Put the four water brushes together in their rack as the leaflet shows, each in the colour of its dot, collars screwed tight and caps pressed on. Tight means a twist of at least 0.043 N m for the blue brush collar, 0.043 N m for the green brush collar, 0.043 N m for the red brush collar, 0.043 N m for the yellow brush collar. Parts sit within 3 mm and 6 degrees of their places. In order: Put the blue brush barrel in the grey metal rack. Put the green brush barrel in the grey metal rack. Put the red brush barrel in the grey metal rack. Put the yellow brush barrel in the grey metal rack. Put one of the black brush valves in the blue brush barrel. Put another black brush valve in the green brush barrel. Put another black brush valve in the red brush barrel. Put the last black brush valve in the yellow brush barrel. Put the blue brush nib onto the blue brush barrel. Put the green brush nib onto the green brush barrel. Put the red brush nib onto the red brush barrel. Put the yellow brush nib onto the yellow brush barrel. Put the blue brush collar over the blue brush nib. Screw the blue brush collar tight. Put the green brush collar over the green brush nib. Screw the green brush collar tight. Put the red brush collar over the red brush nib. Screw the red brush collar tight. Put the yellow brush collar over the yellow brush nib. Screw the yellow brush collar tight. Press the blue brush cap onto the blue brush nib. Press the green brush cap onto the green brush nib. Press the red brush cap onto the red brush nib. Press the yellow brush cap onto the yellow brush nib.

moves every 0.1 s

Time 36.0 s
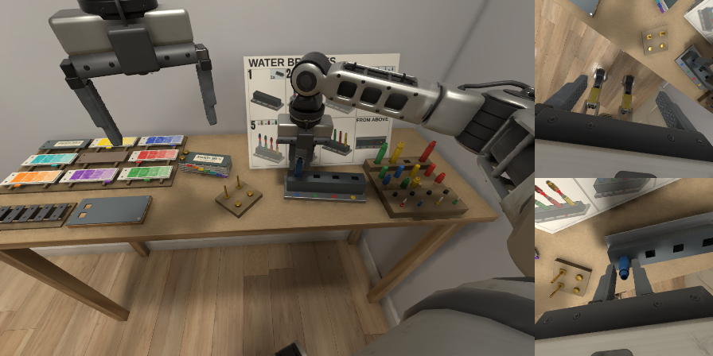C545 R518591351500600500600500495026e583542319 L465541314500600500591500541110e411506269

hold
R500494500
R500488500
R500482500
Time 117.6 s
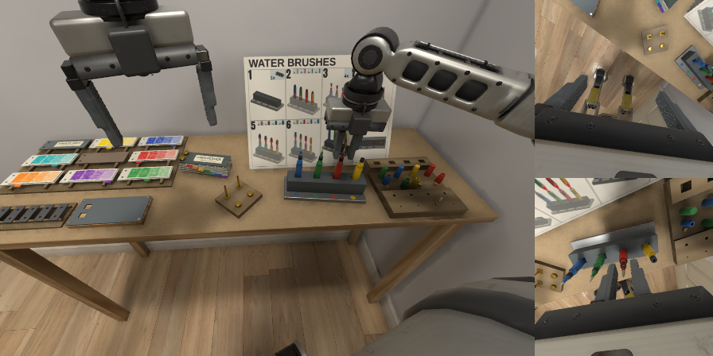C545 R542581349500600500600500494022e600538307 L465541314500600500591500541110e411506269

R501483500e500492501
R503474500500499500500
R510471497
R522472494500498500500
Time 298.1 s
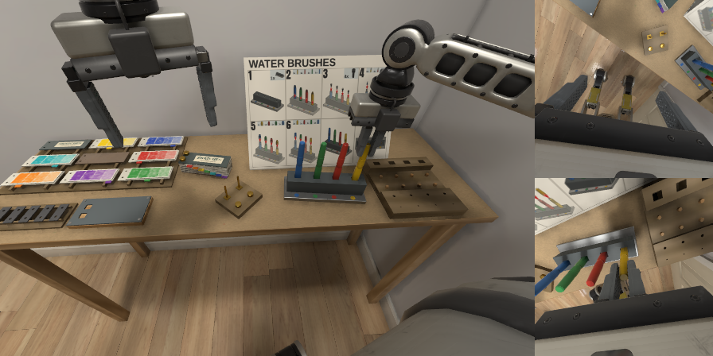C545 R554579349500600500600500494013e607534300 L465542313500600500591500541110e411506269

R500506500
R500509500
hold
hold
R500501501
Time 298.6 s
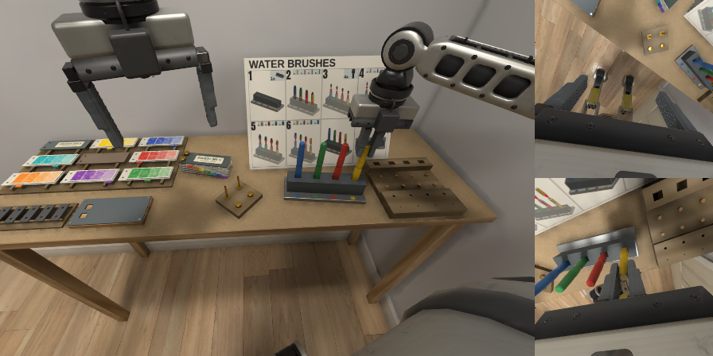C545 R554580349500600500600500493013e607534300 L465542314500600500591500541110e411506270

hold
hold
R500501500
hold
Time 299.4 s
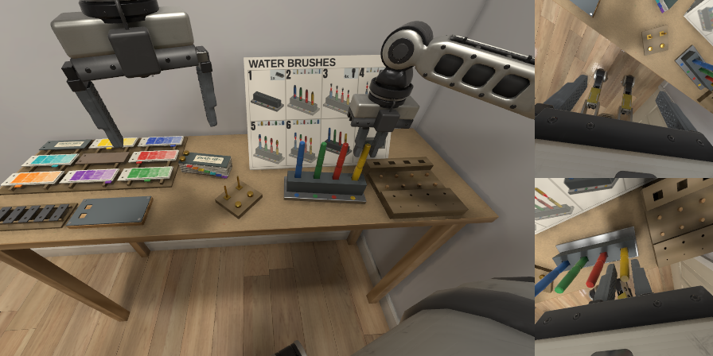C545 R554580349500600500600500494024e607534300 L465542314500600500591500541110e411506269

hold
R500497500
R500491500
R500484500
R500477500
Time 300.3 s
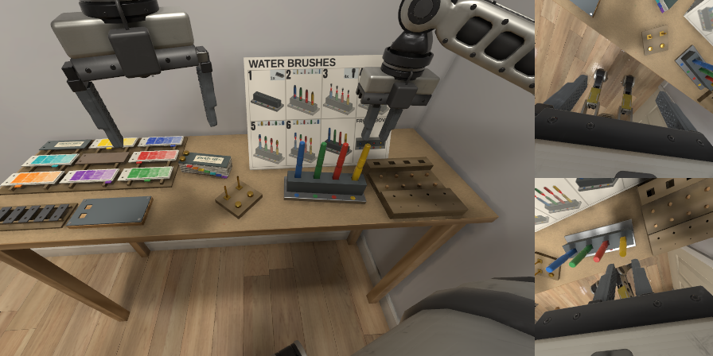C545 R554564344500600500600500494039e607532300 L465542314500600500591500541110e411506269

R498470466500500500540
R498473466500500499515
R499481472
R499490480
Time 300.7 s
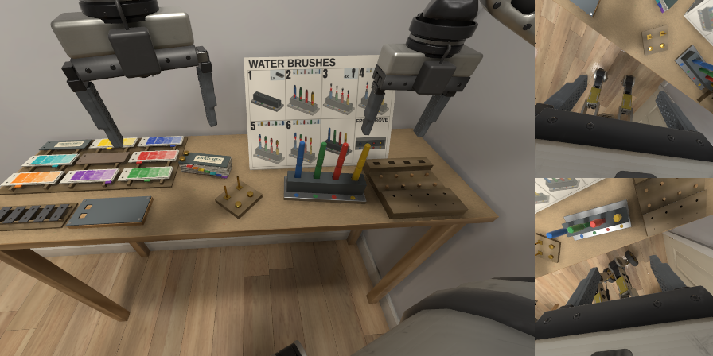C545 R553553330500600501600500494080e609529297 L465542314500600500591500541110e411506269

R499497488
R499499495
hold
R500500500
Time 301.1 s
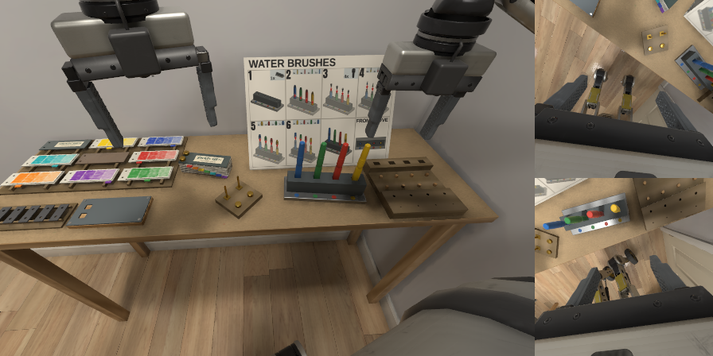C545 R553552327500600500600500494080e610529297 L465542314500600500591500541110e411506269

hold
hold
hold
hold
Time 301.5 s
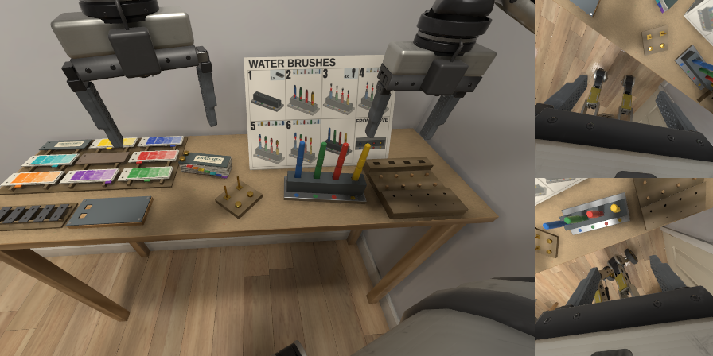C545 R553552327500600500600500494080e610529297 L465542314500600500591500541110e411506269

hold
hold
hold
hold
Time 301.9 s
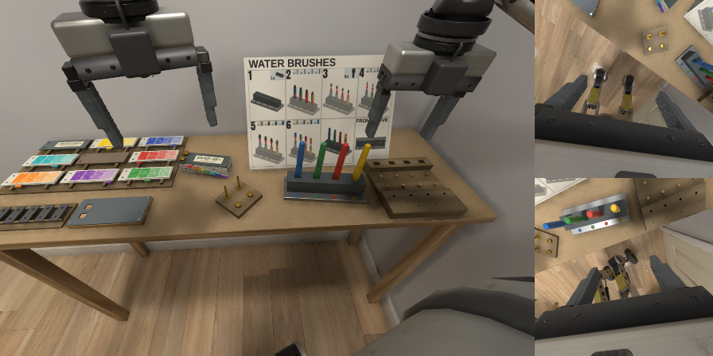C545 R553552327500600500600500494080e610529297 L465542314500600500591500541110e411506269

done
